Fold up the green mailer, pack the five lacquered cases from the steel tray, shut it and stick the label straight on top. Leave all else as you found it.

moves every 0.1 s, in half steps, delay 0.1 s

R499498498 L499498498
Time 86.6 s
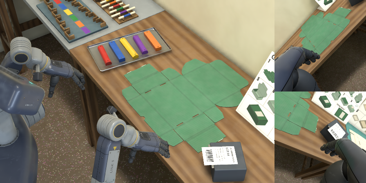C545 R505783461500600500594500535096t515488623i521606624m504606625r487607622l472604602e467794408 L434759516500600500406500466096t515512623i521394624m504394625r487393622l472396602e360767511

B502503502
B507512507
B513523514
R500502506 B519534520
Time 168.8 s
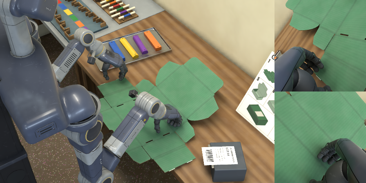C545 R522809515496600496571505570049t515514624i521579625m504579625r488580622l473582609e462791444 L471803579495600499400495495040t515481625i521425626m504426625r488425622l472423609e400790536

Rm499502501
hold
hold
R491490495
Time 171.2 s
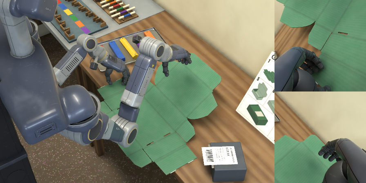C545 R533764552511599512566484573070t515504624i521589625m504590625r488589622l472592608e483774480 L474810579497600500400497496039t515481625i521427625m504426625r488425622l472423609e400791533

R527476543505500495500
R520482533505500495500 Li500497501
R514488523
R507494512 Lm499499501
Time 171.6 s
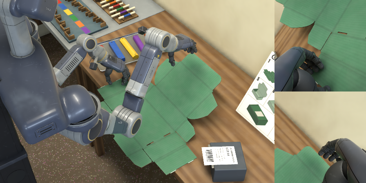C545 R539759561513598515565480573070t515504624i521589625m504590625r488589622l472592608e487768485 L473810579497600500400497497040t515481625i521427625m504426625r488425622l472423609e400791533

hold
Li500497502
hold
Li500496501
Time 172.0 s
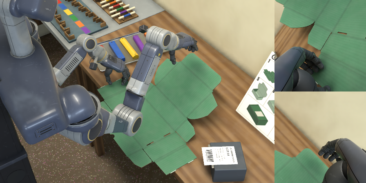C545 R539759562514598516565479573070t515504624i521589625m504590625r488589622l472592608e487767486 L473810579497600500400497497040t515481625i521427626m504426625r488425622l472423609e400791533

hold
hold
hold
Li500495501m501499501
hold
Lm501499500
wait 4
Li500495500m500501500
hold
hold
R500498500 Li500494501
hold
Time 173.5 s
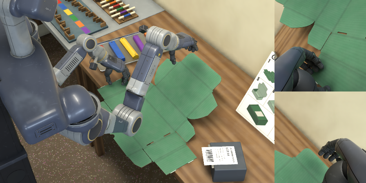C545 R539759562514598516565479573070t515504624i521589625m504590625r488589622l472592608e487767486 L473810579497600500400497497040t515481625i521426625m504425625r488425622l472423609e400791533

hold
hold
Lm499501500
hold
hold
Lm500501501
hold
hold
hold
Li500493502
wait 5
Li501493500m501500499
hold
hold
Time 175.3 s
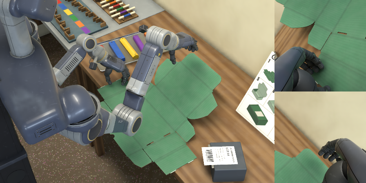C545 R539759562514598516565479573070t515504624i521589625m504590625r488589622l472592608e487767486 L473810579497600500400497497040t515481625i521426626m504426626r488425622l472423609e400791533

hold
Li500493501m499500500
hold
hold
hold
Li500493501
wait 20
R514502510498500501500
R529506523497502503500 Li500494502
R542512535495506505500
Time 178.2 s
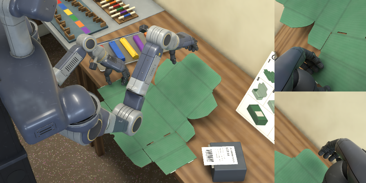C545 R540759562514598515565479573070t515504624i521589625m504590625r488589622l472592608e488766487 L473810579497600500400497497040t515481625i521426625m504426625r488425622l472423609e400791533

R548520543492508506500
R548528543492508508500 Li500493501
R542538537492508508500
R526550524494506507500
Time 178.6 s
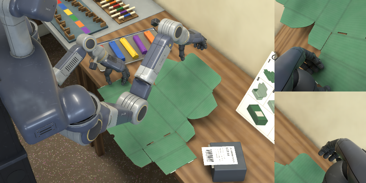C545 R550763571509599509569488571070t515504624i521589625m504590625r488589622l472592608e493757492 L473810579497600500400497497040t515481625i521426626m504426625r488425622l472423609e400791533

R513560512497504503500 Li500493500
R505568504
R497564497500502500500 Li500492500
R477530485
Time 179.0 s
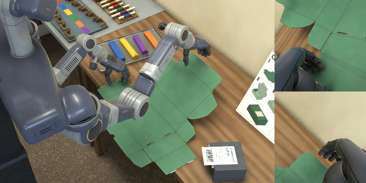C545 R554776574505600505572493569070t515504624i521589625m504590625r488589622l472592608e494756493 L473810579497600500400497497040t515481625i521426625m504426625r488425622l472423609e400791533

R458488473 Li500493501
R452454470502500499500
R452440470501498498500
R452442470i500495500
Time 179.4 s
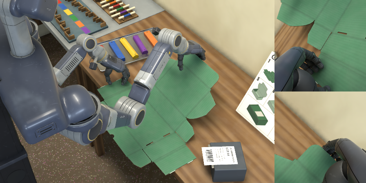C545 R547775570506600507573491568072t515504624i521593625m504590625r488589622l472592608e490763489 L473810579497600500400497497040t515481625i521426625m504426625r488425622l472423609e400791533

R450450469500500500500
R447454466500500500500
R446456464
R446460462500500500500i501498501
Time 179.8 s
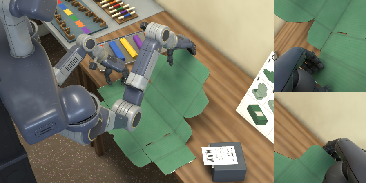C545 R536763563507599507572490568070t515504624i521589625m504590625r488589622l472592608e487765489 L473810579497600500400497497040t515481625i521426625m504426625r488425622l472423609e400791533

R444466461501498498500
R442472461
R441474458500498500500i500499500
R439478458500498500500 Li501493501
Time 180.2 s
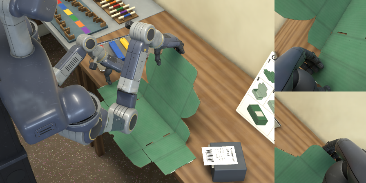C545 R524755555509599508571488569069t515504624i522588626m504590625r488589622l472592608e483768488 L473810579497600500400497497040t515481625i521426625m504426625r488425622l472423609e400791533

R439484458500498500500i499500500
R437490457i500501500
R438492455500498500500i500501500
R438494455
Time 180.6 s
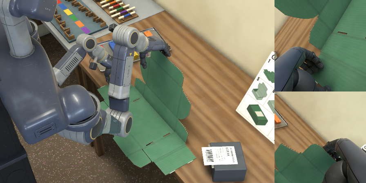C545 R512752548509599509571487570069t515504624i521588626m504590625r488589622l472592608e479771486 L473810579497600500400497497040t515481625i521425625m504426625r488425622l472423609e400791533

R437494457498498501500e458510501
R437500459498496501500e415512505
R439506460500496500500e394514499
R444512461498496499500e410514489 Li500493502
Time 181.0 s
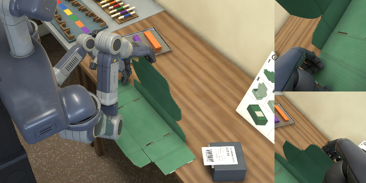C545 R496751537509599509569487571070t515504624i521589626m504590625r488589622l472592608e468774486 L473810579496600500400496497040t515481625i521426625m504426625r488425622l472423609e400791533

R452512466498496499500e432512483
R464512473e454510481
R474510480i499499500e469508483 Li500494501
R487506488
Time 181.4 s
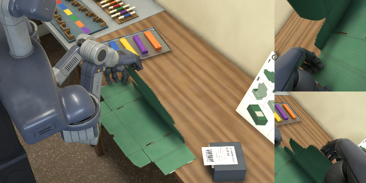C545 R485753530509599510567487573070t515504624i521590625m504590625r488589622l472592608e452777482 L473810579497600500400497497040t515481625i521426626m504426625r488425622l472423609e400791533

R495502495499498502500
Ri500499500 Li500494500
hold
L499514498
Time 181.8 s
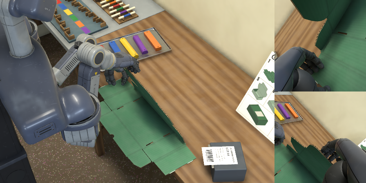C545 R484754529508599509567488573070t515504624i520590625m504590625r488589622l472592608e450778481 L473810579497600500400497497040t515481625i521426626m504426625r488425622l472423609e400791533

R500500500
hold
R501500502i501498500
hold
hold
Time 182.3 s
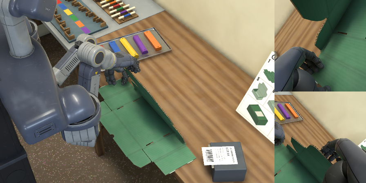C545 R484754529508599509567488573070t515504624i521589625m504590625r488589622l472592608e451778481 L473810579497600500400497497040t515481625i521426625m504426625r488425622l472423609e400791533

Ri500499500
hold
R493502494
R484508489e479506486
R474514482500498500500e463510475
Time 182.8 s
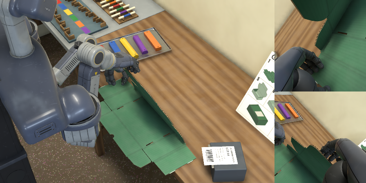C545 R483755529508599509567488573070t515504624i521589625m504590625r488589622l472592608e450778481 L473810579497600500400497497040t515481625i521426625m504426625r488425622l472423609e400791533

R465518476e456514463
R458524472500496500500i500500501e460518451
R453530468i500500501e476524439
R452536466498496499500i500499500
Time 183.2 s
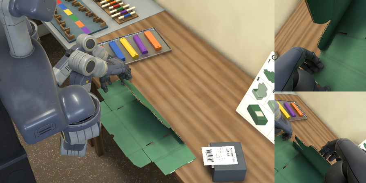C545 R475759524508599510565487575070t515504624i521590626m504590625r488589622l472592608e442781473 L473810579497600500400497497040t515481625i521425625m504426625r488425622l472423609e400791533

R453540468498496499500
R454544470500494500500
R456546471
R460550472499496502500
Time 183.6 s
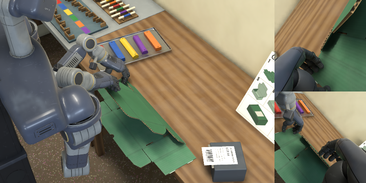C545 R464768517508599510563487577070t515504624i521589625m504590625r488589622l472592608e444787457 L473810579497600500400497497040t515481625i521425625m504426625r488425622l472423609e400791533

R464554473499494502500e563516431
R469554477e564510437
R472550480498496499500e549502443
R477542485498496499500e536498454 Li500495501
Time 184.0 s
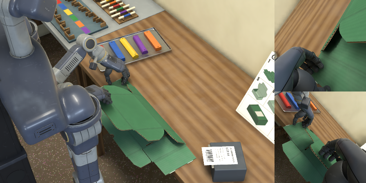C545 R457780512508599510561487578071t515504624i521591625m504590625r488589622l472592608e456791441 L473810579496600500400496497040t515481625i521425625m504426625r488425622l472423609e400791533

R484534489e526498466
R491522493499498502500i500497500
R497510497
hold
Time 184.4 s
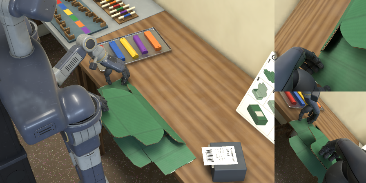C545 R454786510508599510559487580071t515504624i521590625m504590625r488589622l472592608e462791433 L473810579497600500400497497040t515481625i521425625m504426625r488425622l472423609e400791533

hold
R505490504i501497500
R510478507500502500500
R518464511
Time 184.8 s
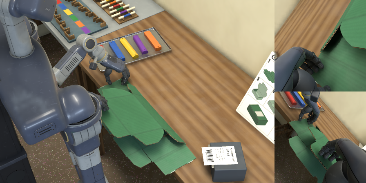C545 R454785510507599510559488580070t515504624i521589625m504590625r488589622l472592608e462791434 L473810579497600500400497497040t515481625i521426625m504426625r488425622l472423609e400791533

R524454517500504500500
R531448521500504500500
R535446524500504500500i499500500
R540448528500506500500i499501500
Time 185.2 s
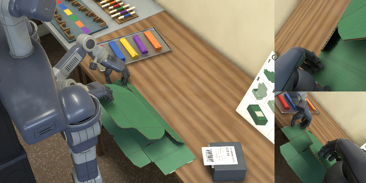C545 R460774514507599510561487578069t515504624i522587625m504590625r488589622l472592608e455791445 L473810579497600500400497497040t515481625i521425625m504426625r488425622l472423609e400791533

R541450530
R545452531500504500500i500502500
R547456532500506500500e474470576
R551460533501506498500i500501500e470466569
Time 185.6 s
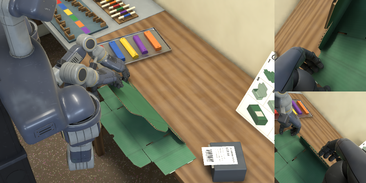C545 R470763520507599510564488576070t515504624i521589625m504590625r488589622l472592608e448786463 L473810579497600500400497497040t515481625i521426625m504426625r488425622l472423609e400791533

R553462534501504498500i500501501e468462564
R557468535500504500500e469460560
R556472537500504500500e470458554
R556476537501504498500e473456551
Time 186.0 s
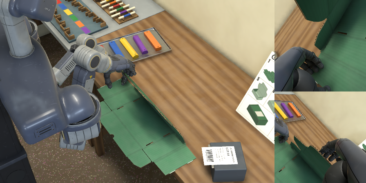C545 R482756528507599509567488574071t515504624i521590626m504590625r488589622l472592608e442778478 L473810579497600500400497497040t515481625i521426625m504426625r488425622l472423609e400791533

R558480537501504498500i500499499e489462547
R558486539501504498500e509470542 Li500495502
R559488540502506499500e521474535
R559494540e525478530
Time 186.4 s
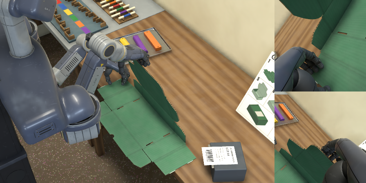C545 R494752536508599508569488572070t515504624i521589625m504590625r488589622l472592608e440769489 L473810579497600500400497497040t515481625i521426626m504426625r488425622l472423609e400791533

R559500540
R560504538500504500500 Li501494500
R560506538
R560508538
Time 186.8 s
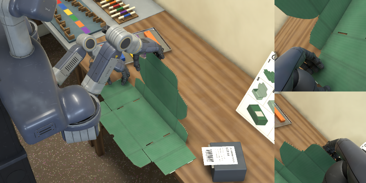C545 R506751544508599508570488570070t515504624i521589625m504590625r488589622l472592608e446764496 L473810579497600500400497497040t515481625i521426626m504426625r488425622l472423609e400791533

R558510537502502499500
R553512534
R544516529502502499500 Li500495501
R533514522
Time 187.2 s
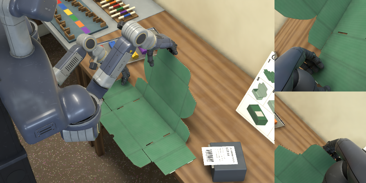C545 R520754553508599508571488569070t515504624i521589625m504590625r488589622l472592608e453761499 L473810579497600500400497497040t515481625i522426626m504426625r488425622l472423609e400791533

R523510515501502498500e507492506 Li499495500
R512504508
hold
Li500495501
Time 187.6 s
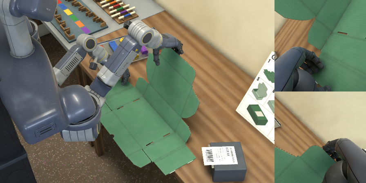C545 R524756556509599508572488568070t515504624i521589625m504590625r488589622l472592608e455759500 L473810579497600500400497497040t515481625i521426625m504426625r488425622l472423609e400791533

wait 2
Lm501499501
R495498495
R489496488499496502500
R478492481499492502500
R470486475500490500500
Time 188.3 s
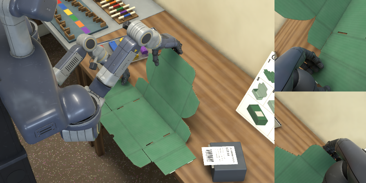C545 R523756555509599508571488569070t515504624i521589625m504590625r488589622l472592608e455760500 L473810579497600500400497497040t515481625i521425625m504426625r488425622l472423609e400791533

R463484469500490500500 Li499495502
R460484466498488501500
R456486465498486501500
R454490464499486502500
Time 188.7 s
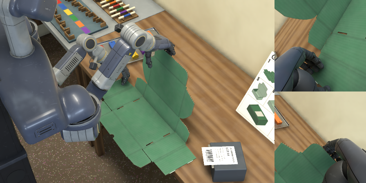C545 R516753550508599509566488574070t515504624i521590625m504590625r488589622l472592608e452762499 L473810579497600500400497497040t515481625i521426626m504426625r488425622l472423609e400791533

R455496462498484501500
R455498460498482501500e482506491
R455498460497480503500 Li500494500m499500499
R455498460497480503500
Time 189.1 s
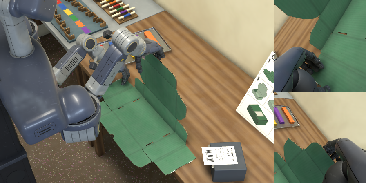C545 R505751541506599509556489582070t515504624i521590625m504590625r488589622l472592608e448764496 L473810579497600500400497497040t515481625i521426626m505425626r488425622l472423609e400791533

R456500463495480503500
R456502465493480504500e477494500
R458506465488480505500e459480505
R458510465488482505500e445470505
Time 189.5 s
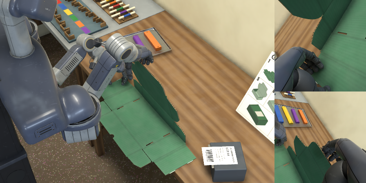C545 R495751533503600506543493590070t515504624i521590625m504590625r488589622l472592608e445765495 L473810579497600500400497497040t515481625i521426625m504425625r488425622l472423609e400791533

R460514466488482505500e432464504 Li501494501
R460518466486480504500e429458501
R461520468486480504500i500499501e435462494
R461524468487482503500e443472488
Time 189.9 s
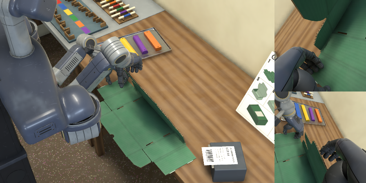C545 R486754525499600497529503596071t515504624i521590625m504590625r488589622l472592608e431757495 L473810579497600500400497497041t515481625i521425625m504425625r488425622l472423609e400791533

R463526471487482503500e453482483
R466528474487480503500i500498500e462490479 Li500495501
R468530474487480501500e463494475
R468536474487482501500e462496473
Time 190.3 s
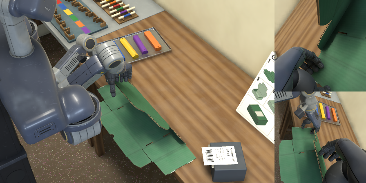C545 R478759520498599489517511598070t515504624i521590626m504590625r488589622l472592608e420753492 L473810579497600500400497497041t515481625i521425625m504425625r488425622l472423609e400791533

R468538474487482501500e459494470
R467542476487482501500e454488464 Li500495501
R469544479485482500500e461494462
R476544483485480500500i501500500e478508467
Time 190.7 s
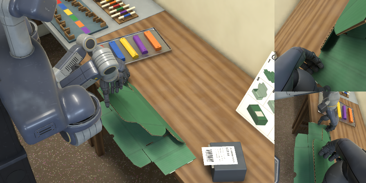C545 R470768513500598478501522598070t515504624i521589626m504590625r488589622l472592608e411751485 L473810579497600500400497497041t515481625i521425625m504425625r488425622l472423609e400791533

R495538495490486499500 Li499495501
R521530512496494501500
R539528523
R542532527 Li500496501
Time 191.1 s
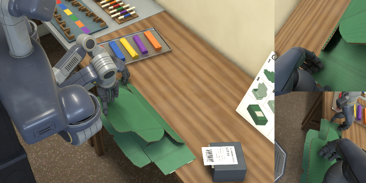C545 R469776512503596471492529595070t515504624i522589626m504590625r488589622l472592608e410753482 L473810578497600500400497497041t515481625i521425625m504425625r488425622l472423609e400791533

R537540523
R532546519502502499500i499501500
R529552516e513514499
R525554513504502499500e511514499
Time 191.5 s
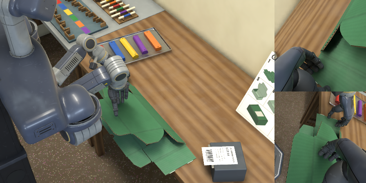C545 R477785517502596471492529595070t515504624i522588626m504590625r488589622l472592608e415756486 L473810579497600500400497497040t515481625i521426626m504425625r488425622l472423609e400791533

R526556511508502500500e510520494
R528558512512502501500e513522491
R528552512513502499500e512518493
R528542512513502499500i500502499 Li501496500
